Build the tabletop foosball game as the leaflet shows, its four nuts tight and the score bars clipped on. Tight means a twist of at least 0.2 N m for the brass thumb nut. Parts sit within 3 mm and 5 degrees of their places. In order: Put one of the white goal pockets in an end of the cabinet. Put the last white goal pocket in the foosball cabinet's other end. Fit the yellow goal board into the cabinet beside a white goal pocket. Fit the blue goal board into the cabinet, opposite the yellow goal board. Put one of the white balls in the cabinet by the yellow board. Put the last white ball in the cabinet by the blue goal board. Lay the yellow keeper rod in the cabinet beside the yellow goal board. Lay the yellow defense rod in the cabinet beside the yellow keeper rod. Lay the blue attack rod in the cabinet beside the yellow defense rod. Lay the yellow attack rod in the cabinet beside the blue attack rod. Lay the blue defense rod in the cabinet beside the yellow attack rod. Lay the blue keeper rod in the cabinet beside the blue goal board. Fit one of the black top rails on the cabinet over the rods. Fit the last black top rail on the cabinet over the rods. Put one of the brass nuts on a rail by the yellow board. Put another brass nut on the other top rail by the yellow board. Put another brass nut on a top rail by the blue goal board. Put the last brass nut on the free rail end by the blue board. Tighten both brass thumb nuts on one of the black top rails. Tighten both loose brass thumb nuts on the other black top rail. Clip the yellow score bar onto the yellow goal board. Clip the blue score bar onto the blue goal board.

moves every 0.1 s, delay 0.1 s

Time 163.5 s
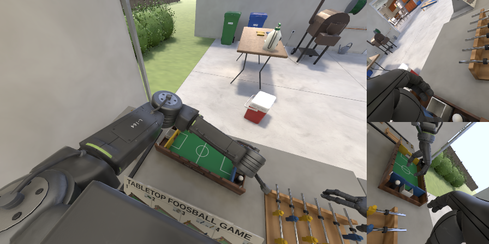C548 R621616261499598522450481584081t513489603i520589604m505589605r492534556l483533550e608558168 L568630298500600500414500449035t513484604i520437606m505437605r492467556l482467550e484568323

R497495499500504507500
hold
hold
hold
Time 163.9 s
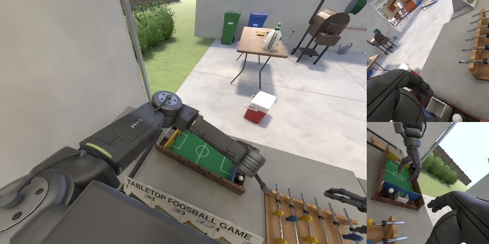C548 R620614261489597522458475587081t513489603i520589604m505589605r492534556l483533550e608558167 L568630298500600500414500449035t513484604i520437606m505437605r492467556l482467550e484567323

hold
hold
R498499499
R497498499
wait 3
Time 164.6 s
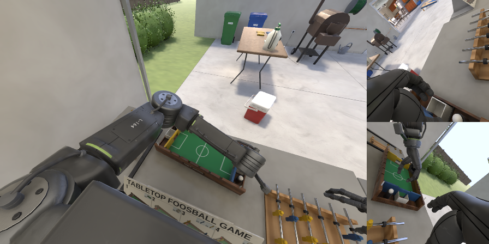C548 R619614261489597522458475587081t513489603i520589604m505589605r492534556l483533550e608558167 L568630298500600500414500449035t513484604i520437606m505437605r492467556l482467550e484567323

R499507490499494499500t500501500i500497501m500499500 L483496507
R500516478496487497500t500506501i500491501m500493500 L466492514501499500500
R501527461494477495500t500511501i500486501m500488500 L443489525501497500500e447487521
R501533449492470493500t500515501i500488500m500488500 L426487531500496500500e429482522
R500537443491466492500t500513500i500489500m500488500 L416485536500496500500e416480518
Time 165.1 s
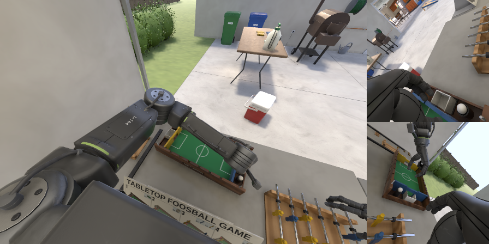C548 R619619255489598518448479583074t513495604i520580606m505583605r492534556l483533550e607558166 L560629302500600500415500448035t513484604i520437606m505437605r492467556l482467550e476566327

R500537443491465492500t500512500i500489500m500488500 L411484536499496500500e406480510
R499535446492468492500t500513500i500488500m500488500 L411483536500496500500e403478500
R499532452493472492500t500513500i500489500m500488500 L411482536500495501500
R498525460495477493500t500510500i500495500e503489502 L413481538501495500500
